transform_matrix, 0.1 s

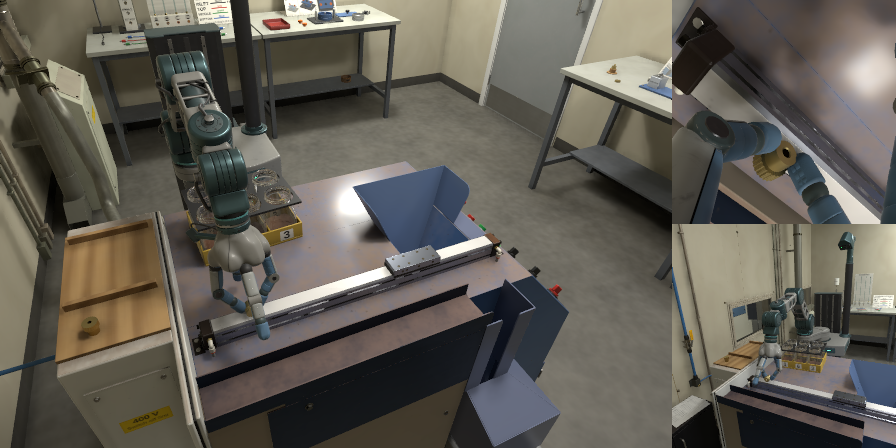R 736 -55 64, 24 0 -97, -1 100 0, 14, tips 0 -16 157, 105 0 152, 0 17 157, -110 0 149. Base. Camera 1316 -132 696, -72 32 -62, 40 92 1
matrix: -0.970 -0.009 0.241 0.736 -0.010 1.000 -0.002 -0.055 -0.241 -0.004 -0.970 0.064; gripper: 0.014; thumb: 0.000 -0.016 0.157; index: 0.105 0.000 0.152; middle: 0.000 0.017 0.157; ring: -0.110 0.000 0.149
base: 0.000 0.000 0.000

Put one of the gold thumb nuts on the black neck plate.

matrix: -0.972 -0.009 0.234 0.736 -0.009 1.000 0.000 -0.054 -0.234 -0.002 -0.972 0.063; gripper: 0.000; thumb: 0.000 -0.015 0.157; middle: 0.000 0.015 0.156; ring: -0.111 0.000 0.149
